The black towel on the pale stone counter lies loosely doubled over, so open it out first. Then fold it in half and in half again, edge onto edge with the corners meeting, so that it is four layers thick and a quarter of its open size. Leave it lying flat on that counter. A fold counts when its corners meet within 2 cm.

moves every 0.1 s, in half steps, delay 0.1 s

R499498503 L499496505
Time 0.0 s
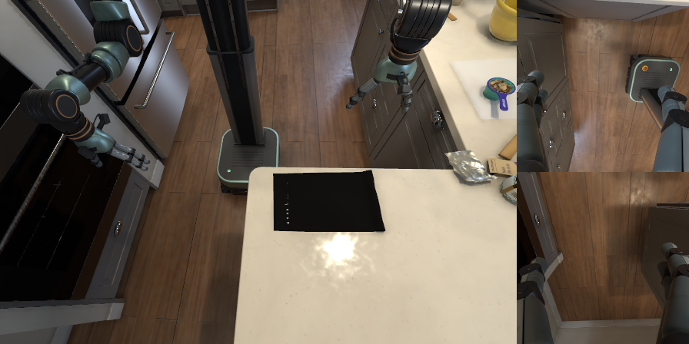C562 R386639335500600500600500493126t500425646i512574647m488574647e391593414 L575629368500600500400500507126t500575645i512426647m488426647e592534437

L493496500497500499500
L484496488496500500500
R497498502 L474496478494500501500
L464496470491500500500
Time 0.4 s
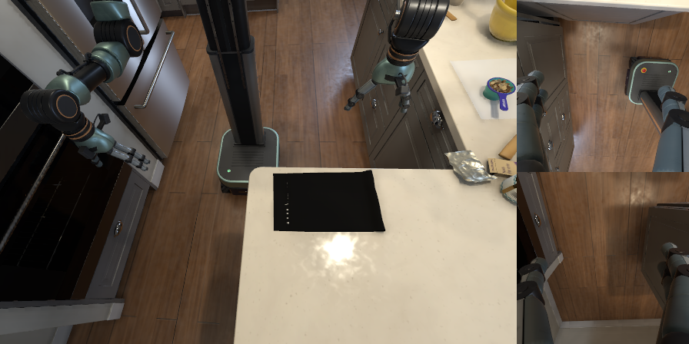C562 R386639335500600501600500493126t500425646i512574647m488574647e391593414 L573629366499600498400499507126t500575645i512426647m488426647e591540440

L456496463490500499500
L451496459488500500500
L450496457488500500500
L449496455488500500500
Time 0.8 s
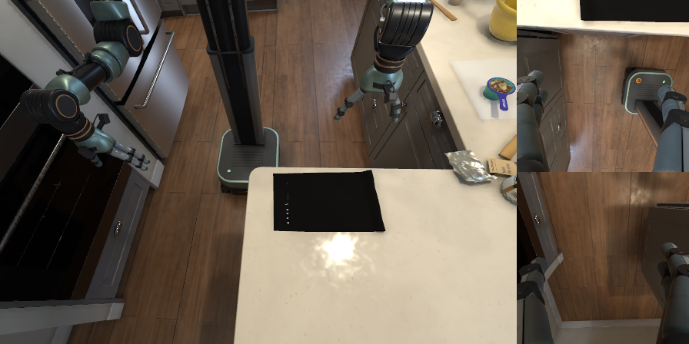C562 R386638335500600501600500493126t500425646i512574647m488574647e391593414 L563628357499600491400500507126t500575645i512426647m488426647e583562441

L448498454487500501500
L448500454487500501500
L449500455488500500500
L448498454488500500500
